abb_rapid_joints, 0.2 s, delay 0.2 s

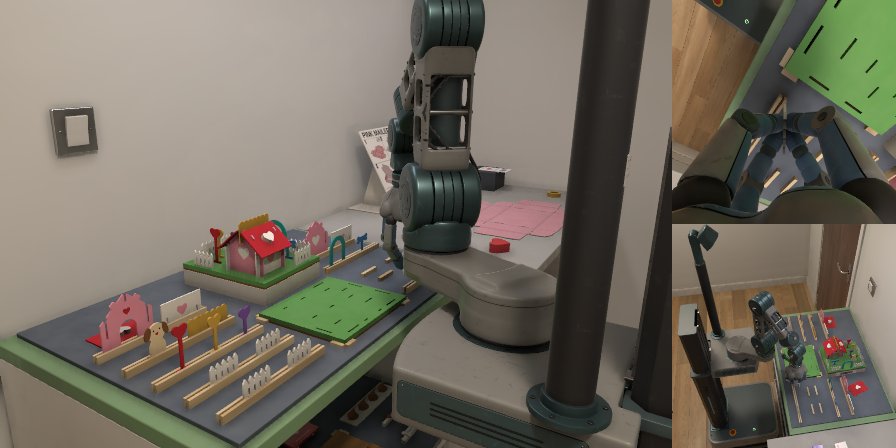R joints 26 23 -8 146 0 41 -37, 351 -237 76, 0 0 -100, 98 -21 0, 3, tips 0 -10 158, 12 0 157, 0 12 157, -11 0 157. Torso joints 592. Base. Camera -152 761 470, 54 -80 -27, -83 -56 0
MoveAbsJ [25.7,23.4,-7.6,146.2,0.2,41.4,-37.4], vmax, fine, tool0;
g_MoveTo 2.9;
Set_thumb [0.0,-10.2,157.7];
Set_index [12.4,0.0,157.0];
Set_middle [0.0,11.8,157.2];
Set_ring [-10.9,0.0,156.8];
Set_torso [592.4];
Set_base [0.0,0.0,0.0];

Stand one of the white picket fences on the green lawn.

MoveAbsJ [15.8,33.6,-8.7,147.0,0.0,41.7,-67.7], vmax, fine, tool0;
g_MoveTo 0.0;
Set_thumb [0.0,5.2,148.8];
Set_index [-8.5,0.0,144.8];
Set_middle [0.0,-7.6,145.1];
Set_ring [7.9,0.0,145.1];
